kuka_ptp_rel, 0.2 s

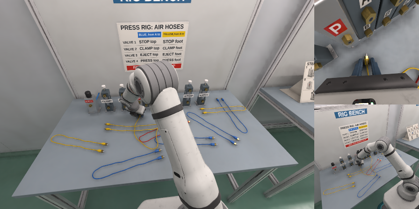R joints -25 37 99 -37 35 83, 644 191 816, 37 -20 -91, -48 -88 0, 23. Torso joints 390. Base. Head -6 40. Camera 8 141 1431, 76 -8 -64, -10 -99 0

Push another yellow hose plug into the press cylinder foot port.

PTP_REL {A1 -0.02, A2 -0.03, A3 0.10, A4 -0.07, A5 -0.07, A6 0.10}
GRIP(0.0)
